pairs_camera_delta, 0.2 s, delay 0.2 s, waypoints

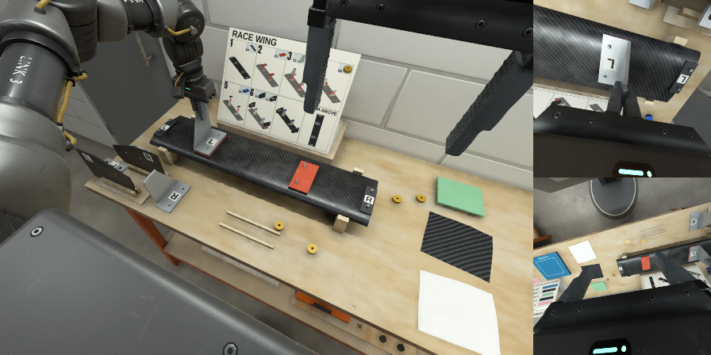R 97 -53 214, 0 62 79, -90 -35 27, 110. L -201 -191 777, 0 61 79, -91 -33 26, 6. Base. Head 26 52. Camera 678, 0 -62 -79

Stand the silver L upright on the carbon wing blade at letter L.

R: position x=+0 y=+0 z=+0 rotation rx=+0.0 ry=+0.0 rz=+0.0 | L: position x=+0 y=+2 z=+3 rotation rx=-0.2 ry=+0.1 rz=+0.0 grip=-6 | base forward=+0 left=+0 turn_left=+0.0 | head pan=-0.1 tilt=+0.0
